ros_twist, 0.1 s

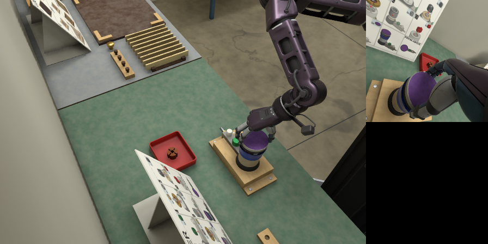R 447 -185 158, -2 -2 -100, 87 -50 -1, 70, tips 12 -1 105, 20 82 105, 5 82 105, -9 36 47, -19 35 42. Base. Camera 871 156 861, -31 -55 -78, -87 49 0

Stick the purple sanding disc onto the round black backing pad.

twist: {linear: {x: 0.007, y: -0.003, z: 0.032}, angular: {x: 0.00, y: 0.00, z: 0.00}}
gripper: {position: 0.056}
thumb: {thumb_x: 0.000, thumb_y: 0.000, thumb_z: 0.000}
index: {index_x: 0.000, index_y: 0.000, index_z: 0.000}
middle: {middle_x: 0.000, middle_y: 0.000, middle_z: 0.000}
ring: {ring_x: 0.000, ring_y: 0.000, ring_z: 0.000}
little: {little_x: 0.000, little_y: 0.000, little_z: 0.000}
cmd_vel: {linear: {x: 0.000, y: 0.000}, angular: {z: 0.00}}
